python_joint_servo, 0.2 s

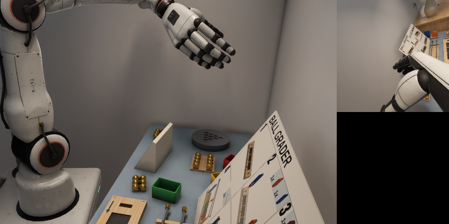R joints -44 -8 97 -91 103 134, 573 159 363, 87 5 -50, -5 -98 -19, 136, tips 21 -16 175, 30 148 177, 6 149 178, -18 150 173, -40 147 146. Torso joints 313. Base. Camera 345 -715 484, 7 93 -37, 100 -7 3
arm.servo_j([-0.773, -0.143, 1.699, -1.589, 1.794, 2.346])
arm.gripper.move(0.136)
arm.move_thumb(0.021, -0.016, 0.175)
arm.move_index(0.030, 0.148, 0.177)
arm.move_middle(0.006, 0.149, 0.178)
arm.move_ring(-0.018, 0.150, 0.173)
arm.move_little(-0.040, 0.147, 0.146)
torso.move(0.313)
base.move(0.000, 0.000, 0.000)

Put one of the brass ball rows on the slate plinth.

arm.servo_j([-0.774, -0.143, 1.700, -1.588, 1.792, 2.347])
base.move(-0.031, -0.041, 0.000)
